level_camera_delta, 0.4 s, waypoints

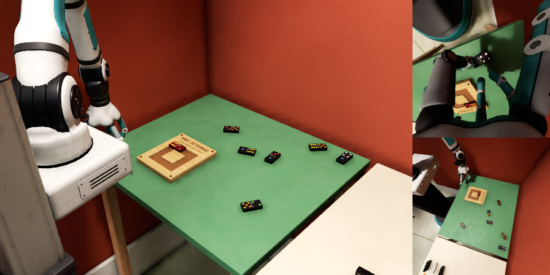R -335 708 1099, 0 100 0, 50 0 86, 35, tips 0 -29 144, 111 -36 130, 14 19 144, -14 19 144, -111 -36 130. Base. Camera 1535, -2 53 85, 100 3 0

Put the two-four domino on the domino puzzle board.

R501503499500505500508t500497502i501500498m504505502r497505502l499500498 B500500500
